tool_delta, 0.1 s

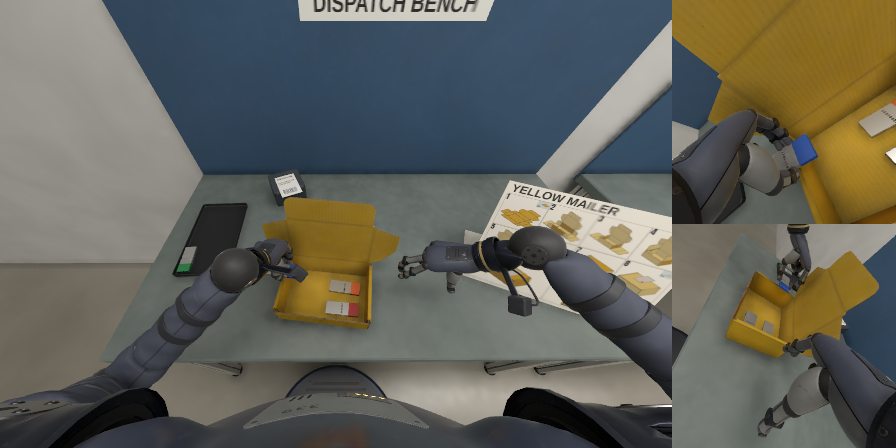R 216 503 227, -6 100 2, -94 -7 34, 96, tips 16 -12 123, 24 104 125, 6 106 125, -10 40 66, -21 39 60. L -139 537 276, 1 100 0, -13 0 -99, 30, tips 16 -23 124, 24 -68 125, 7 -68 125, -10 -42 56, -22 -42 51. Base. Head 0 52. Camera 647, 0 78 62, 100 0 0

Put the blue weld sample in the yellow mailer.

R500500500500500500500t500501500i500501500m501500500r500500500l501499501 L551500504500500499485t503469489i497515495m499516494r500500500l500500500 B500500500
